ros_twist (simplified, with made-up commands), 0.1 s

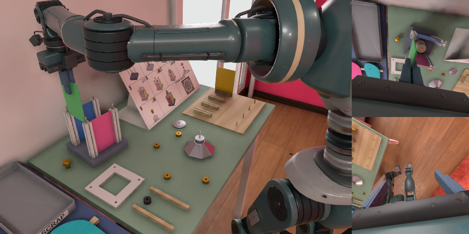R 357 -215 383, 0 0 -100, 0 -100 0, 110. L 277 694 247, -1 0 -100, 68 -74 0, 2. Base. Camera -458 493 614, 82 -12 -55, -15 -99 0

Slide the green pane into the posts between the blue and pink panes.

right_twist: {linear: {x: 0.000, y: 0.000, z: 0.000}, angular: {x: 0.00, y: 0.00, z: 0.00}}
right_gripper: {position: 0.110}
left_twist: {linear: {x: -0.002, y: 0.000, z: -0.013}, angular: {x: 0.00, y: 0.00, z: 0.00}}
left_gripper: {position: 0.000}
cmd_vel: {linear: {x: 0.000, y: 0.000}, angular: {z: 0.00}}
